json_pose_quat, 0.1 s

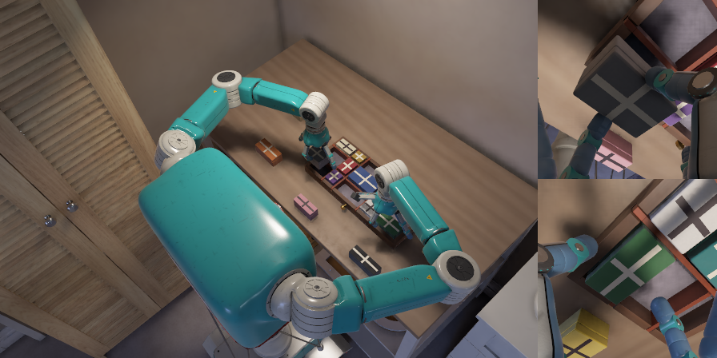R 429 -140 88, 0 0 -100, 100 0 0, 60, tips 0 -37 123, 95 0 110, 0 36 123, -95 0 110. L 440 163 106, 0 0 -100, 100 -1 0, 40, tips 0 26 123, 80 0 120, 0 -27 123, -80 0 120. Base. Camera -121 -517 1261, 27 50 -82, 77 -62 -13
{"right": {"position": [0.429, -0.140, 0.088], "rotation": [0.003, -0.709, -0.706, 0.000], "gripper": 0.060, "thumb": [0.000, -0.037, 0.123], "index": [0.095, 0.000, 0.110], "middle": [0.000, 0.036, 0.123], "ring": [-0.095, 0.000, 0.110]}, "left": {"position": [0.440, 0.163, 0.106], "rotation": [0.001, -0.710, -0.705, -0.001], "gripper": 0.040, "thumb": [0.000, 0.026, 0.123], "index": [0.080, 0.000, 0.120], "middle": [0.000, -0.027, 0.123], "ring": [-0.080, 0.000, 0.120]}, "base": [0.000, 0.000, 0.000]}

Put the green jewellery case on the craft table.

{"right": {"position": [0.439, -0.150, 0.077], "rotation": [0.001, -0.709, -0.706, 0.000], "index": [0.097, 0.000, 0.108], "middle": [0.000, 0.037, 0.123], "ring": [-0.096, 0.000, 0.108]}, "left": {"position": [0.438, 0.202, 0.109], "rotation": [0.001, -0.709, -0.705, 0.000], "gripper": 0.025, "thumb": [0.000, 0.015, 0.119], "index": [0.075, 0.000, 0.122], "middle": [0.000, -0.011, 0.117], "ring": [-0.075, 0.000, 0.122]}}
